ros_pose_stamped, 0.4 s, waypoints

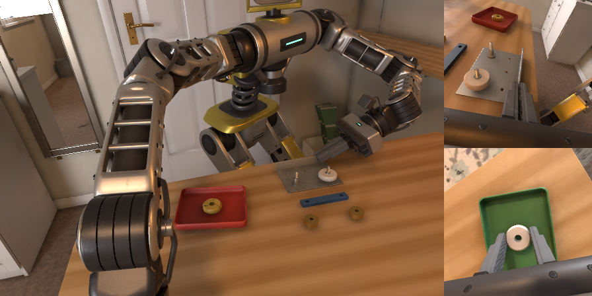R 451 -715 808, 21 -26 -94, -77 -64 0, 38. L 316 -165 802, -50 -74 -45, -83 56 0, 3. Base. Camera 612 -709 1189, -67 55 -51, 67 73 -9
right_pose: {position: {x: 0.4509, y: -0.7153, z: 0.8085}, orientation: {x: 0.892, y: -0.421, z: 0.151, w: 0.072}}
right_gripper: {position: 0.0378}
left_pose: {position: {x: 0.3161, y: -0.1646, z: 0.8021}, orientation: {x: 0.401, y: -0.751, z: 0.248, w: 0.462}}
left_gripper: {position: 0.0026}
base: {forward: 0.0000, left: 0.0000, turn_left: 0.000}

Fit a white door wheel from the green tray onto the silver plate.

right_pose: {position: {x: 0.4482, y: -0.7118, z: 0.8337}, orientation: {x: 0.892, y: -0.422, z: 0.148, w: 0.069}}
right_gripper: {position: 0.0003}
left_pose: {position: {x: 0.3164, y: -0.1646, z: 0.8025}, orientation: {x: 0.406, y: -0.751, z: 0.245, w: 0.459}}
left_gripper: {position: 0.0005}
